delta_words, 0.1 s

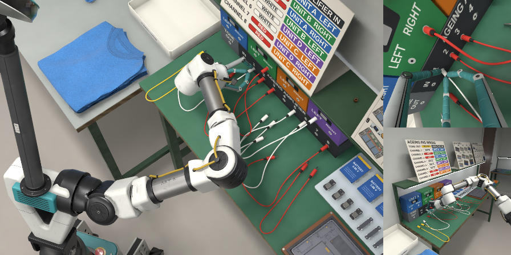R 37 1796 1135, 62 63 46, -51 77 -38, 13, tips 0 -23 199, 7 2 197, -8 1 197. Base. Camera 1829, -8 89 46, 100 9 0

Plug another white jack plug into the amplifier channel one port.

R left 8 up 9 near 5 close 1t500504499i499501501m502502501 B500500500
